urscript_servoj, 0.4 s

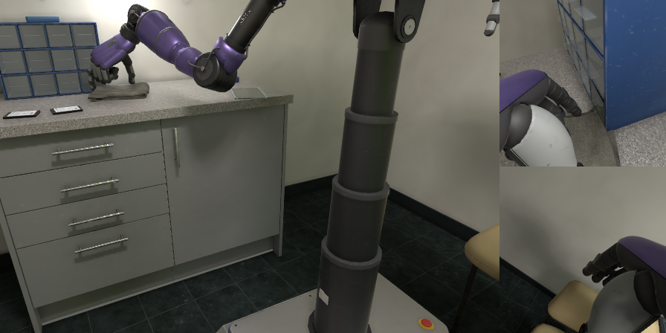R joints 65 3 -61 109 28 -117 72, 661 75 1198, 0 0 -100, 100 0 0, 168, tips 26 -19 216, 37 182 218, 7 183 219, -22 184 213, -49 181 180. L joints -27 15 117 92 -3 -84 78, -466 1074 961, 8 44 -90, 100 0 9, 96, tips 26 1 218, 26 -166 220, 10 -76 130, -17 -70 116, -38 -69 104. Torso joints 628. Camera -663 -636 1231, 43 82 -39, 89 -46 0
servoj([1.1341, 0.0537, -1.0656, 1.9015, 0.4895, -2.0444, 1.2494]) # right
rq_move(0) # right
set_thumb([0.026, -0.019, 0.216]) # right
set_index([0.037, 0.182, 0.218]) # right
set_middle([0.007, 0.183, 0.219]) # right
set_ring([-0.022, 0.184, 0.213]) # right
set_little([-0.049, 0.181, 0.180]) # right
servoj([-0.4726, 0.2620, 2.0346, 1.6045, -0.0571, -1.4679, 1.3582]) # left
rq_move(109) # left
set_thumb([0.026, 0.001, 0.218]) # left
set_index([0.026, -0.166, 0.220]) # left
set_middle([0.010, -0.076, 0.130]) # left
set_ring([-0.017, -0.070, 0.116]) # left
set_little([-0.038, -0.069, 0.104]) # left
set_torso([0.628])

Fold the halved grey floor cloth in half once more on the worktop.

set_thumb([0.026, -0.018, 0.216]) # right
servoj([-0.4883, 0.2898, 2.0984, 1.5717, 0.0208, -1.5075, 1.3323]) # left
rq_move(124) # left
set_thumb([0.026, -0.005, 0.218]) # left
set_index([0.026, -0.158, 0.220]) # left
set_middle([0.011, -0.076, 0.130]) # left
set_little([-0.037, -0.068, 0.104]) # left
